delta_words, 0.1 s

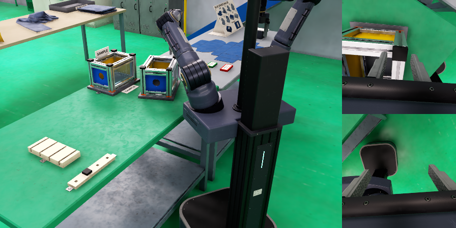R 464 537 1844, 0 100 0, 92 0 38, 110. L 24 682 1984, 0 100 0, 98 0 -18, 44. Base. Camera 888, 0 49 87, 100 0 0

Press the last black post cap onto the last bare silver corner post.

R right 0 tipaway 0 L left 15 up 25 near 29 ccw 1 open 6 B500500500
